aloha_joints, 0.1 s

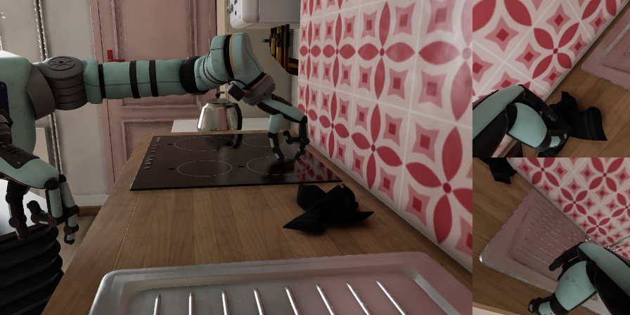R joints 116 54 -100 113 -126 57 -124, 510 -42 113, 3 2 -100, 91 42 3, 33, tips 13 8 104, 13 71 105, 5 36 62. L joints 76 71 -52 93 90 -111 111, 596 368 136, 2 1 -100, -76 -65 -2, 8, tips 13 -25 104, 13 -55 105, 5 -36 62. Torso joints 235. Camera 955 -233 323, -60 75 -27, 78 62 0
[1.319, 1.241, -0.909, 1.622, 1.572, -1.932, 1.941, 0.10, 0.013, -0.025, 0.104, 0.013, -0.055, 0.105, 0.005, -0.036, 0.062, 2.023, 0.950, -1.745, 1.968, -2.205, 1.002, -2.163, 0.41, 0.013, 0.008, 0.104, 0.013, 0.071, 0.105, 0.005, 0.036, 0.062, 0.235]

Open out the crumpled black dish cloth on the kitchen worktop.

[1.277, 1.154, -0.945, 1.537, 1.464, -1.879, 1.981, 0.01, 0.014, -0.034, 0.102, 0.014, -0.047, 0.103, 0.005, -0.036, 0.061, 2.024, 0.950, -1.744, 1.970, -2.205, 1.003, -2.162, 0.41, 0.013, 0.008, 0.104, 0.013, 0.071, 0.105, 0.005, 0.037, 0.062, 0.235]
